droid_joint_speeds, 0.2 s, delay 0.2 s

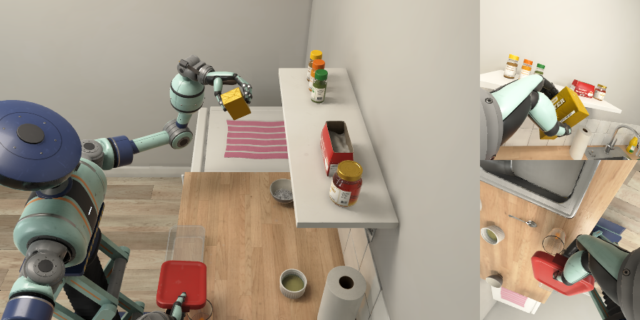R joints 62 87 -58 129 -63 59 -41, 413 -221 207, 23 96 -18, -4 -18 -98, 0, tips 16 38 124, 22 51 125, 4 52 124, -13 50 122. L joints 72 36 0 102 70 -87 56, 559 252 546, 32 -83 -45, -91 -15 -37, 55, tips 14 -10 124, 20 -80 125, 4 -81 125, -12 -81 121. Torso joints 455. Camera 578 -843 1308, 0 74 -68, 100 0 0

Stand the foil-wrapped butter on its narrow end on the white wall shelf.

[0.00, 0.00, 0.00, 0.00, 0.00, 0.00, 0.00, 1.00, 0.000, 0.000, 0.000, 0.000, 0.000, 0.000, 0.000, 0.000, 0.000, 0.000, 0.000, 0.000, 0.31, -0.13, -0.21, -0.24, -0.52, -0.01, 0.61, 0.58, 0.000, 0.000, 0.000, 0.000, 0.000, 0.000, 0.000, 0.000, 0.000, 0.000, 0.000, 0.000, 0.000]
